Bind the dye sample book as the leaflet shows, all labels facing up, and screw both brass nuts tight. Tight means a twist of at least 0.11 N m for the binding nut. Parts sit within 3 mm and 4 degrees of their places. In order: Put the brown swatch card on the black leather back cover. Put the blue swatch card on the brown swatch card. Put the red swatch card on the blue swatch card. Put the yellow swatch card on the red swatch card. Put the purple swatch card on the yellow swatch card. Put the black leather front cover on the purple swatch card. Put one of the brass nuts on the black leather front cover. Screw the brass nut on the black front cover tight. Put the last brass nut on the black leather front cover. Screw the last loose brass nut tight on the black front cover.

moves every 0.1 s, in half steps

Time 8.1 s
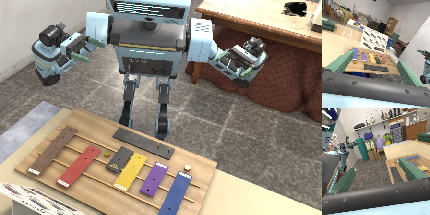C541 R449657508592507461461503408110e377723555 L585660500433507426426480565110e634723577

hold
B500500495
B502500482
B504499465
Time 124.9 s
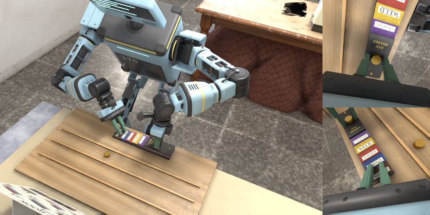C541 R479731469549573453431500428016e400722543 L518728453500600500527500596033e590662480

L500502498500392500500
L500500500500392500500
L500500500500392500500
L500500500500392500500e496492500
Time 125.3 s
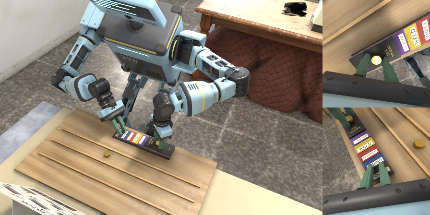C541 R479731469549573453431500428016e400722543 L518728453501600500450501586033e589661480

L500502498500392500500
L498500498500394502500
L500502500502394502500e500492502
L500502500502392500500
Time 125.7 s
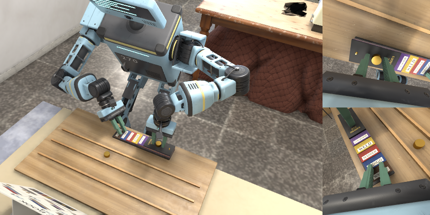C541 R479731469549573453431500428016e400722543 L519728453500600500403500525033e589660481

L500500498500392498500
L500500498500392500500
L500500500500392500500e498496500
L500502500502394500500
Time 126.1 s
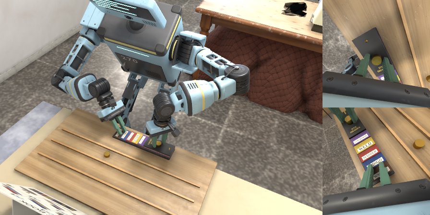C541 R479731469549573453431500428016e400722543 L519728453500600500410500456033e589659481

L498500500502394500500e496492500
L500500498500392500500
L500500498500396500500e498488502
L500502500500410500500
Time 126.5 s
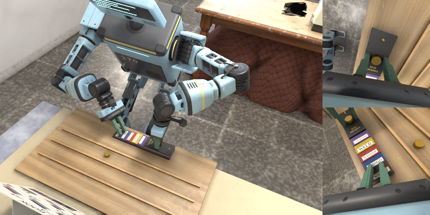C541 R479731469549573453431500428016e400723543 L518728453500600500467500405033e589657481

L500500498500428500500
L500500498502452500500
L500502498502472500500
L500502500500488500500
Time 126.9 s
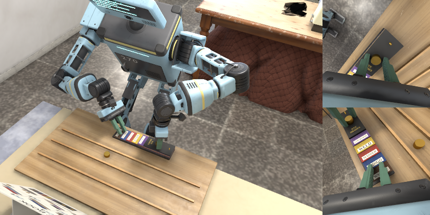C541 R479731469549573453431500428016e400723543 L518728453500600500507500400033e588657481

hold
hold
L500500498500500500467
hold
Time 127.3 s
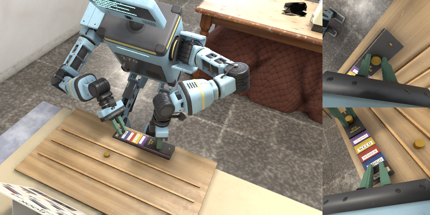C541 R479731469549573453431500428016e400723543 L518728453500600500508500400025e588657481

hold
hold
L498500500500508500500
L498500500500544500500
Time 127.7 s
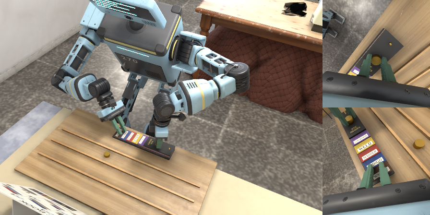C541 R479731469549573453431500428016e400723543 L518728453500600500505500400024e588657481

L500500500500584500500e500500500
L500500500500604500500
L500500500500608500500
L500500500500608500500
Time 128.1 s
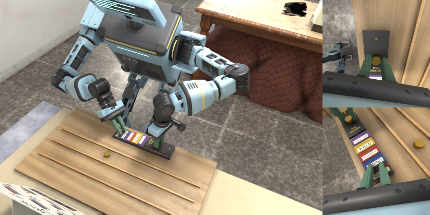C541 R479731469549573453431500428016e400722543 L518728453500600500440500420024e589658481

L500500500500608500500e502504500
L500500500498608500500
L500500500498608500500
L500500500500606500500e502504500
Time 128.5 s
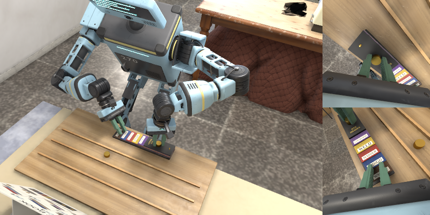C541 R479731469549573453431500428016e400722543 L518728453501600500400501497024e589660481

L500500500500606500500
L500500500500608500500
L500500498500608500500e502504500
L500500498500608500500
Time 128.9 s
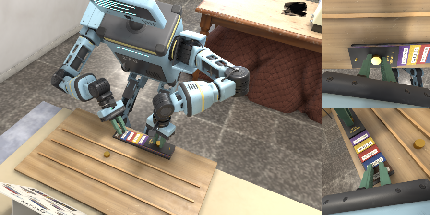C541 R479731469549573453431500428016e400722543 L518728453500600500428500569024e589661480

L500500498500608500500e500500500
L502500498500608500500
L502500498500608500500
L502500498500606500500e502506500
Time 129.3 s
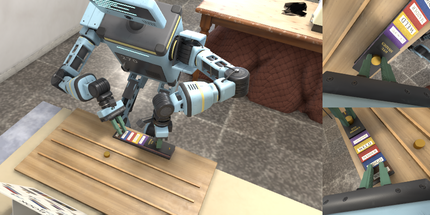C541 R479731469549573453431500428016e400722543 L518728453500600500500500600024e589662480

L502500496498606500500
L502500496498606500500e500502500
L502500496498608500500
L502500496498608500500
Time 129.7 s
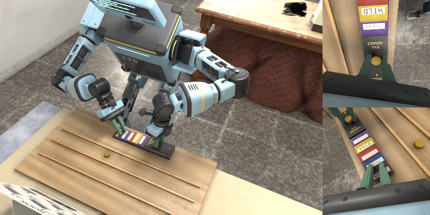C541 R479731469549573453431500428016e400722543 L518728453501600500563499577024e589663480

L502500496498608500500e504500502
L502500496498608502500
L500500496498608502500
L500500496498608500500e500502500
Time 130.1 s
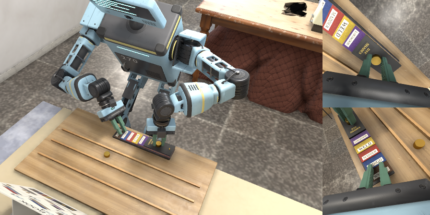C541 R479731469549573453431500428016e400722543 L518728453501600500600499499024e590664480

L500500498500608500500
L500500498500610500500
L500500498500606500500e500502500
L500500498500592500500
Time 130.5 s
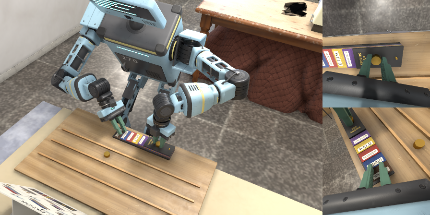C541 R479731469549573453431500428016e400722543 L518728453501600500571500429024e590664480

L500500500500572500500
L500500500500550500500
L500500500500530500500
L500500500500514500500
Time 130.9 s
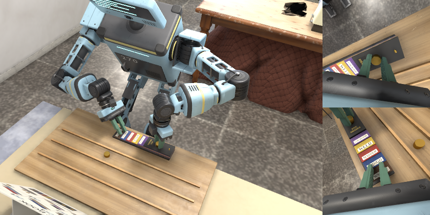C541 R479731469549573453431500428016e400722543 L518728453501600500546500411024e590665480

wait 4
L498500502
hold
hold
R498502502 L498500502500502500514
R498488502 L498500502500496500500
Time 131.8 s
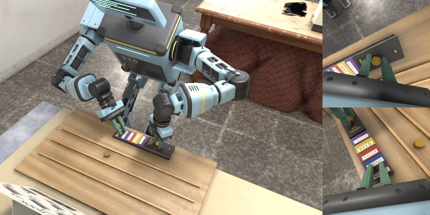C541 R478731469549574453431500428016e400722543 L518728453501600500545500411032e590665480

R498470502 L500498500500456500500e500494502
R494452504500502502500 L500498500500412500500
R482442510500512502500 L500496500500392500500e500492502
R466442518502520502500 L500496500500388500500
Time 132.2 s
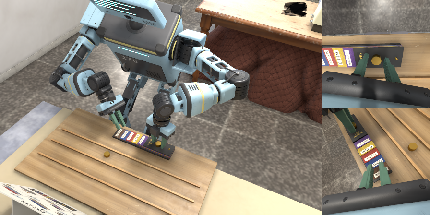C541 R477722471546575452428500431016e399718540 L518728453501600500584500446038e590664480

R444452532502526502500 L500496500500388500500e500492502
R428466541502528502500 L500498500500388500500
R422480545502528500500 L500496500500388500500
R424488545502528500500 L500494500500388502500e500492502
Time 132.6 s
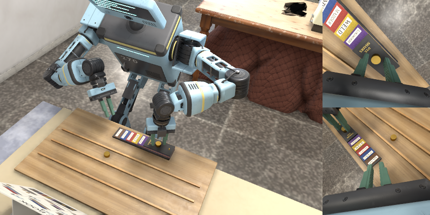C541 R463714479535575445416500446016e390716544 L518727453501600500597499525038e590663480

R432494541502524502500 L502496500500388502500
R442494536502520502500 L500496500502386500500
R454496528502516502500 L500496500502386500500e496490500
R464498522502512500500 L498494498500396500500
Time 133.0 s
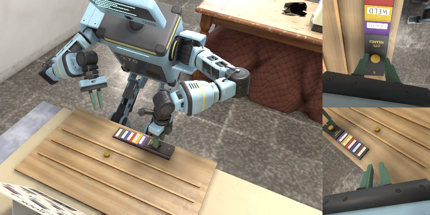C541 R451713486527576441409500459016e382716552 L518726453500600500555499584038e590661481

R480498512502506500500 L498484498500434500500
L496476500500474500500
L488472498500486500500
L480476496500482500500
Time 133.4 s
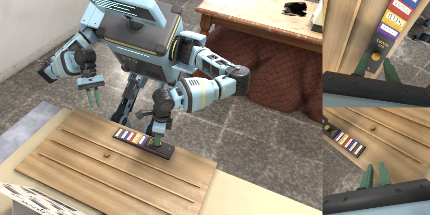C541 R447712488524577440407500462016e381716553 L518722453500600500516500599038e589659480

L468482494500474500500
L458488492500468500508
L450492492500466500500
L448496490500464500500e448484484
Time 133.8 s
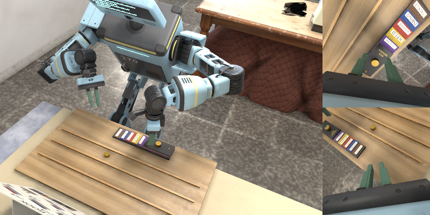C541 R447712488524577441407500462016e381716553 L510719451500600500496500600045e581657477

L448498490500462500500
L448500490500462500500
L446502490500462500500
L446500490500462500500
